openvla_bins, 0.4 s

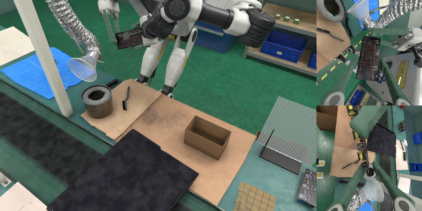R -185 -281 1048, 16 97 16, -33 20 -92, 22. L -85 -284 1006, -37 -10 93, -14 -98 -16, 67. Camera 1658, 0 -69 -72

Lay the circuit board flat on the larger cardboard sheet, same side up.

128 128 128 128 128 128 1 128 128 128 128 128 128 117
